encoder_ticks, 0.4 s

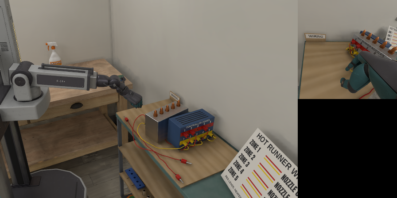R joints 1 82 19 -1 -41 32, 679 14 954, 15 30 -94, 90 -44 0, 10, tips 15 27 122, 15 68 123, 6 36 87, -8 31 78, -18 33 70. Torso joints 704. Base. Camera 516 -1583 1884, 13 87 -48, 99 -14 1
2063,2985,19,2041,1580,2408,10,15,27,122,15,68,123,6,36,87,-8,31,78,-18,33,70,704,0,0,2048

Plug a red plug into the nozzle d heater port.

2122,2963,18,2291,1555,2029,10,15,27,122,15,68,123,6,36,86,-8,31,77,-18,33,71,704,0,0,2048
